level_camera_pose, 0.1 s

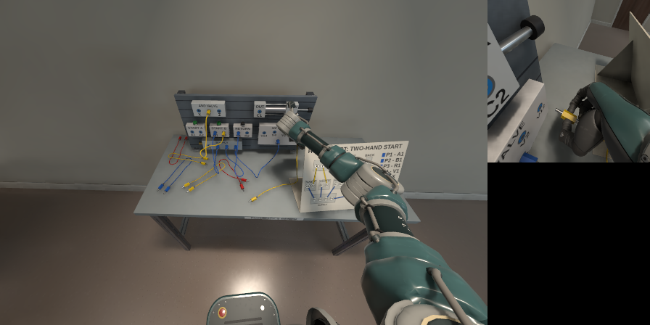R 258 527 608, -7 88 47, 99 10 -4, 3, tips 19 33 107, 19 58 108, 7 45 63, -10 43 56, -22 42 51. Base. Head -5 48. Camera 1450, 0 74 67, 100 0 0
R564632402493588547599510496003t500500500i500500500m500500500r500500500l500500500 B500500500 E500500

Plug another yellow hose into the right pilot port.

R564632403494588547599509496000t501504498i501495498l501499501 E499500
